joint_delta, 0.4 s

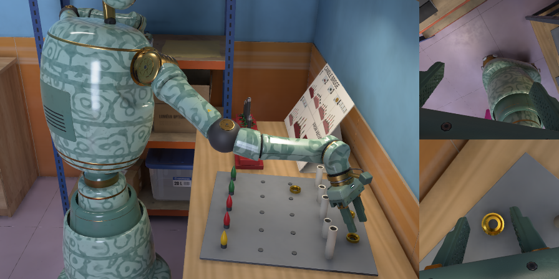R joints -15 68 37 55 68 -76 -112, 243 -866 71, 2 -49 -87, -100 -4 0, 53. L joints 105 64 -94 129 126 -108 99, 398 261 183, 0 0 -100, 0 -100 0, 110. Torso joints 269. Base. Camera -768 -1257 849, 65 60 -47, 69 -72 1

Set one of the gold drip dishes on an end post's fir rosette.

R507496482496492516502500 L500499500500500500500500
